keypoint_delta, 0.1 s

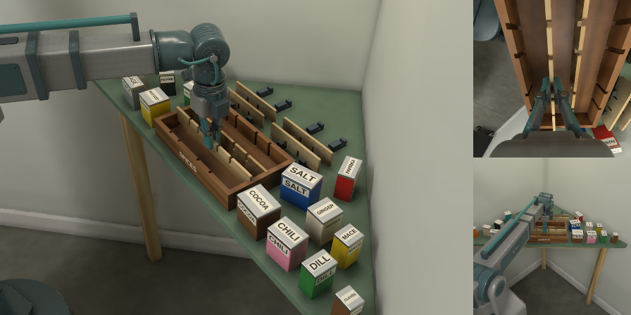R -53 651 792, -1 100 1, 81 0 58, 5. Camera 711, 0 66 75, 100 0 0

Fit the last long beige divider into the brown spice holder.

R500513500504501501496501495
